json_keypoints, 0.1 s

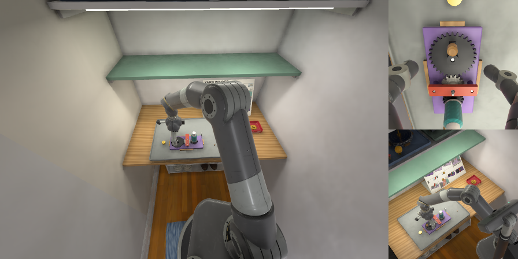R 530 387 95, 0 0 -100, 99 17 0, 97, tips 0 -64 176, 30 122 160, 0 57 178, -30 121 160. Base. Camera 17 170 786, 65 12 -75, 18 -98 0
{"arm": {"points": [530.1, 387.1, 214.8, 472.6, 377.2, 94.7, 588.0, 397.2, 94.9], "thumb": [0.0, -63.7, 175.7], "index": [30.3, 121.8, 159.6], "middle": [0.0, 56.7, 178.0], "ring": [-30.3, 120.9, 160.4]}, "base": [0.0, 0.0, 0.000]}

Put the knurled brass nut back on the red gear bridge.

{"arm": {"points": [519.7, 440.4, 212.6, 469.6, 433.5, 92.5, 570.1, 447.3, 92.6], "thumb": [0.0, -57.7, 175.7], "index": [30.3, 124.5, 157.1], "middle": [0.0, 44.6, 175.0], "ring": [-30.3, 123.7, 157.8]}, "base": [0.1, 0.0, 0.000]}
